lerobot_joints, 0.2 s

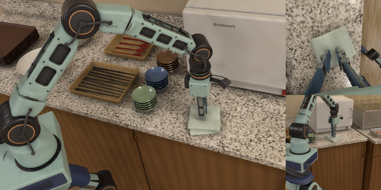R joints -5 42 -12 87 10 52 24, 591 -31 867, 1 0 -100, -57 -82 -1, 19. Torso joints 313. Camera 262 -741 1734, 13 71 -69, 93 -33 -16
{"j1.pos": -4.8, "j2.pos": 41.8, "j3.pos": -11.9, "j4.pos": 87.0, "j5.pos": 10.2, "j6.pos": 51.8, "j7.pos": 24.3, "grip.pos": 14, "t1.pos": 313.4}

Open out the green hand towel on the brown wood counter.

{"j1.pos": -4.8, "j2.pos": 42.2, "j3.pos": -11.8, "j4.pos": 87.1, "j5.pos": 10.3, "j6.pos": 51.2, "j7.pos": 24.2, "grip.pos": 14, "t1.pos": 313.4}
